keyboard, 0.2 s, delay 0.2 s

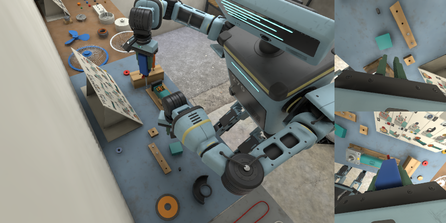R -83 583 687, 0 100 0, -89 0 45, 42. L 41 746 432, 1 100 1, -97 0 24, 19. Base. Camera 861, 2 81 59, 100 -3 0

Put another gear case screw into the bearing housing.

R> x10 L> a20 f17 s18
